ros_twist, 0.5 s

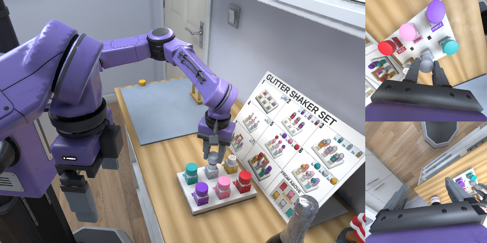R 334 -261 323, 0 0 -100, 0 100 0, 94. L 534 59 106, 0 0 -100, -95 30 0, 34. Base. Camera 490 -527 654, -7 81 -59, 100 9 1

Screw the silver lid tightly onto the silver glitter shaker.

right_twist: {linear: {x: 0.000, y: 0.000, z: 0.000}, angular: {x: 0.00, y: 0.00, z: 0.00}}
right_gripper: {position: 0.094}
left_twist: {linear: {x: -0.003, y: -0.003, z: -0.011}, angular: {x: 0.00, y: 0.00, z: 0.14}}
left_gripper: {position: 0.024}
cmd_vel: {linear: {x: 0.000, y: 0.000}, angular: {z: 0.000}}
